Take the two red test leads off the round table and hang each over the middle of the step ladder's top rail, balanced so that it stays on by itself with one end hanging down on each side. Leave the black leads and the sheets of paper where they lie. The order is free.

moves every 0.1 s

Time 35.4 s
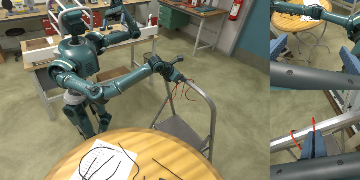C540 R566635429576559527534500406003e458637402 L468592504496542409408534520110e500632583

hold
hold
hold
hold
hold
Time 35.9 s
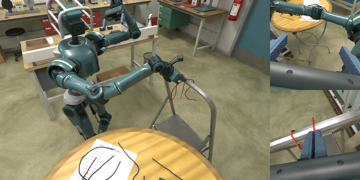C540 R566635429576559527534500406003e458637402 L468592504496542409408534520110e500632583

hold
hold
hold
hold
hold
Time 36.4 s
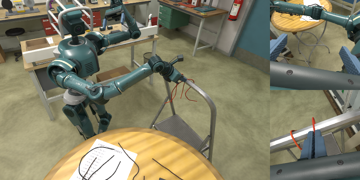C540 R566635429576559527534500406003e458637402 L468592504496542409408534520110e500632583

hold
hold
hold
hold
hold
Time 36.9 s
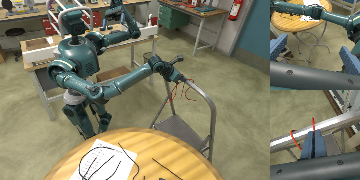C540 R566635429576559527534500406003e458637402 L468592504496542409408534520110e500632583

hold
hold
hold
R500500500500500500519
hold
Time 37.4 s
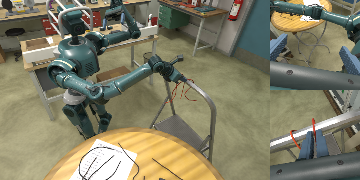C540 R566635429576559527534500406012e458637402 L468592504496542409408534520110e500632583

hold
hold
R500500500500500500518
R498497499
R494492498
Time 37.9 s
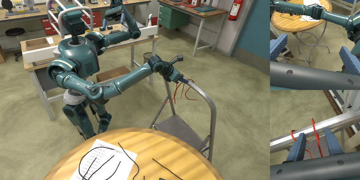C540 R565634428576559527534500406040e458636402 L468592504496542409408534520110e500632583

R488487498
R483483497500501500500
R478480496
R474478494500502500520
R470479492500504500500
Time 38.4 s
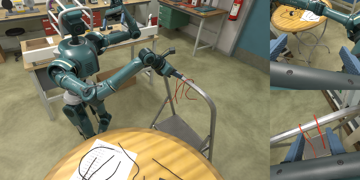C540 R554624426577559525531500405049e453633396 L468592504495542409408534520110e500632583

R468479491500505500500
R466480491500506500500
R467482491500506501500
R473485492500505501500
R480489494500504500500
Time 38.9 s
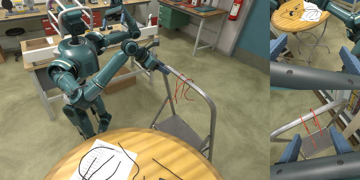C540 R537614422579559516521499402060e443630388 L468592504495542409408534520110e500632583

R488494496
R495498499
hold
R500500500
hold
